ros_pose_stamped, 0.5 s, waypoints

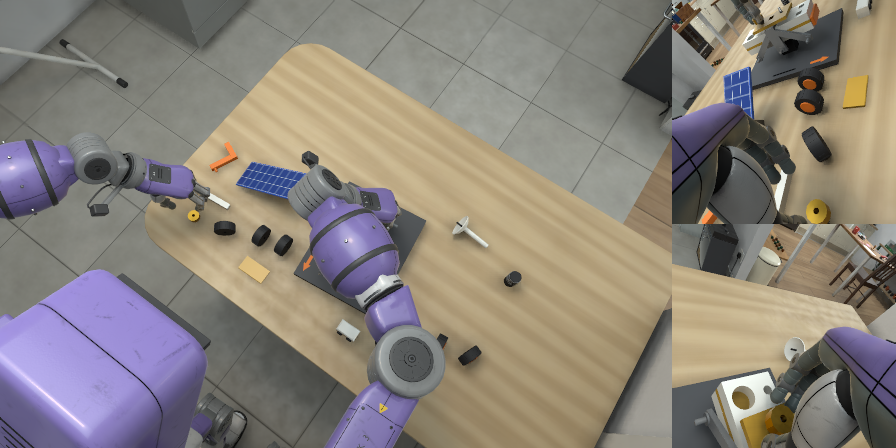R 603 -3 118, 0 0 -100, 72 -69 0, 27, tips 15 25 124, 24 67 126, 7 67 126, -10 40 66. L 422 329 78, 1 1 -100, -64 76 0, 38, tips 15 -20 124, 24 -73 126, 6 -73 125, -10 -41 66. Base. Camera 271 -150 1058, 28 19 -94, 58 -82 0
right_pose: {position: {x: 0.6033, y: -0.0034, z: 0.1179}, orientation: {x: -0.919, y: -0.394, z: 0.002, w: 0.001}}
right_gripper: {position: 0.0272}
right_thumb: {thumb_x: 0.0150, thumb_y: 0.0248, thumb_z: 0.1242}
right_index: {index_x: 0.0242, index_y: 0.0673, index_z: 0.1258}
right_middle: {middle_x: 0.0067, middle_y: 0.0668, middle_z: 0.1258}
right_ring: {ring_x: -0.0102, ring_y: 0.0398, ring_z: 0.0660}
left_pose: {position: {x: 0.4224, y: 0.3292, z: 0.0778}, orientation: {x: -0.343, y: 0.939, z: 0.004, w: 0.006}}
left_gripper: {position: 0.0377}
left_thumb: {thumb_x: 0.0147, thumb_y: -0.0204, thumb_z: 0.1244}
left_index: {index_x: 0.0240, index_y: -0.0732, index_z: 0.1256}
left_middle: {middle_x: 0.0058, middle_y: -0.0730, middle_z: 0.1253}
left_ring: {ring_x: -0.0100, ring_y: -0.0405, ring_z: 0.0659}
base: {forward: 0.0000, left: 0.0000, turn_left: 0.000}

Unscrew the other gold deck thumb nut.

right_pose: {position: {x: 0.6032, y: -0.0039, z: 0.1180}, orientation: {x: -0.842, y: -0.539, z: 0.001, w: 0.000}}
right_gripper: {position: 0.0022}
right_thumb: {thumb_x: 0.0160, thumb_y: 0.0390, thumb_z: 0.1220}
right_index: {index_x: 0.0230, index_y: 0.0561, index_z: 0.1239}
right_middle: {middle_x: 0.0058, middle_y: 0.0556, middle_z: 0.1234}
right_ring: {ring_x: -0.0102, ring_y: 0.0403, ring_z: 0.0635}
left_pose: {position: {x: 0.4224, y: 0.3290, z: 0.0778}, orientation: {x: -0.343, y: 0.939, z: 0.004, w: 0.006}}
left_thumb: {thumb_x: 0.0148, thumb_y: -0.0210, thumb_z: 0.1244}
left_index: {index_x: 0.0239, index_y: -0.0726, index_z: 0.1256}
left_middle: {middle_x: 0.0057, middle_y: -0.0732, middle_z: 0.1254}
left_ring: {ring_x: -0.0100, ring_y: -0.0409, ring_z: 0.0657}
base: {forward: 0.0000, left: 0.0001, turn_left: 0.000}
